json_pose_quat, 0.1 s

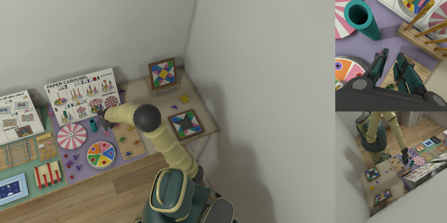R 668 -288 881, 24 -11 -96, -38 -92 1, 25. Base. Camera 63 311 2452, 18 -49 -85, -87 -49 10
{"arm": {"position": [0.668, -0.288, 0.881], "rotation": [0.028, 0.972, -0.192, 0.130], "gripper": 0.025}, "base": [0.000, 0.000, 0.000]}

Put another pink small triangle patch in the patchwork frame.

{"arm": {"position": [0.685, -0.273, 0.860], "rotation": [0.017, 0.981, -0.142, 0.130]}}
